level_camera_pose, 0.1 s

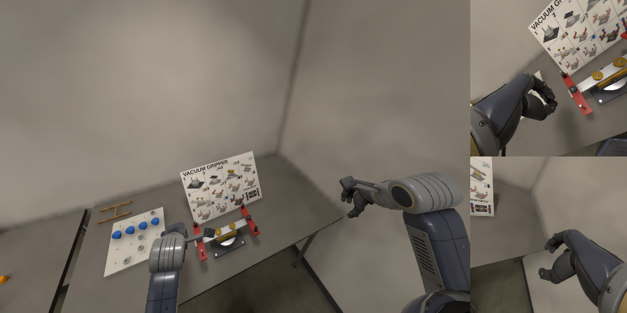R 365 436 299, 0 100 0, 33 0 94, 44, tips 15 18 124, 24 76 125, 6 76 125, -10 40 66, -22 39 59. L -184 596 256, 0 100 0, 41 0 -91, 7, tips 15 -36 124, 23 -58 125, 6 -59 125, -10 -43 56, -22 -42 51. Base. Camera 804, 0 61 79, 100 0 0
R591609325500600500533500594044t500500500i500500500m500500500r500500500l500500500 L454649314500600500541500409007t500500500i500500500m500500500r500500500l500500500 B500500500

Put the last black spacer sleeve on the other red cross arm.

Rm500501500 L464649313500600500541500409000t502490497i499506498m500504498
